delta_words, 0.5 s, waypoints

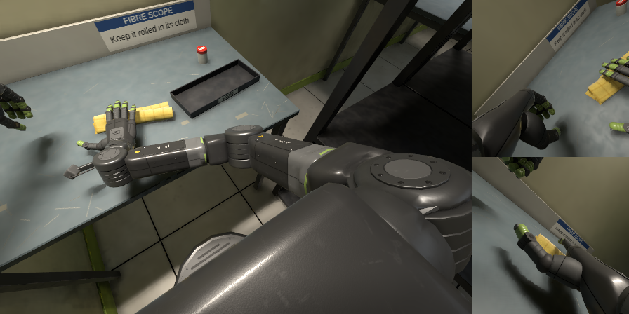R -329 518 368, -14 87 47, -32 -48 81, 87, tips 115 46 47, 27 143 97, 4 153 102, -18 145 97, -40 123 85. L -518 390 320, 0 100 0, 26 0 -96, 26, tips 15 -26 124, 21 -67 125, 4 -67 125, -12 -67 122, -27 -69 109. Base. Camera 1322, 4 86 50, 100 -4 0

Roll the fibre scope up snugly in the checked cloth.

R left 2 down 23 away 1 cw 3 close 1t500500500i500500500m500500500r500500501l500500500 L right 0 close 1t500500500i500500500m500500500r500500500l500499500 B500500500
